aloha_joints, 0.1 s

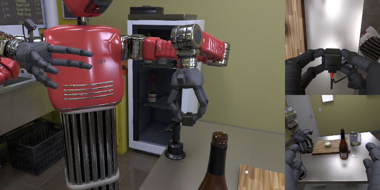R joints 45 44 -19 139 64 -62 116, 466 -94 383, 63 75 -22, 75 -66 -11, 126, tips 18 -74 147, 18 74 147, -18 74 147, -18 -74 147. L joints 87 50 -72 110 84 -100 103, 499 236 216, 16 0 -99, -71 -70 -12, 29, tips 18 23 145, 18 -23 145, -18 -23 145, -18 22 145. Torso joints 504. Camera 1078 -145 505, -88 35 -31, 37 93 1
[1.522, 0.872, -1.249, 1.929, 1.471, -1.753, 1.796, 0.23, 0.018, 0.023, 0.145, 0.018, -0.023, 0.145, -0.018, -0.023, 0.145, -0.018, 0.022, 0.145, 0.778, 0.773, -0.326, 2.424, 1.125, -1.083, 2.018, 1.00, 0.018, -0.074, 0.147, 0.018, 0.074, 0.147, -0.018, 0.074, 0.147, -0.018, -0.074, 0.147, 0.504]

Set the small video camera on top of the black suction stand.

[1.521, 1.010, -1.217, 2.176, 1.468, -1.735, 1.900, 0.11, 0.018, -0.007, 0.131, 0.018, 0.019, 0.121, -0.018, 0.019, 0.121, -0.018, -0.020, 0.121, 0.775, 0.773, -0.325, 2.425, 1.124, -1.082, 2.017, 1.00, 0.018, -0.074, 0.147, 0.018, 0.074, 0.147, -0.018, 0.074, 0.147, -0.018, -0.074, 0.147, 0.505]
